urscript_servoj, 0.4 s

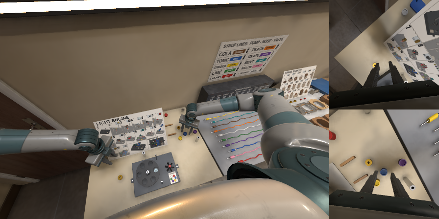R joints 63 52 -102 108 -119 65 -75, 484 -300 46, 0 0 -100, -65 -76 0, 48. L joints 82 46 -119 133 -120 69 -26, 396 213 148, 0 0 -100, 86 -51 0, 35. Torso joints 938. Base. Camera 130 -22 809, 62 -18 -76, -28 -96 0
servoj([1.0960, 0.9004, -1.7819, 1.8763, -2.0695, 1.1313, -1.3132]) # right
rq_move(159) # right
servoj([1.4239, 0.7954, -2.0758, 2.3137, -2.0897, 1.2095, -0.4608]) # left
rq_move(185) # left
set_torso([0.938])
set_base([0.000, 0.000, 0.0000])

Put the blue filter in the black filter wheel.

servoj([1.0833, 0.8819, -1.7981, 1.8401, -2.0791, 1.1027, -1.3162]) # right
set_base([0.000, 0.000, 0.0001])
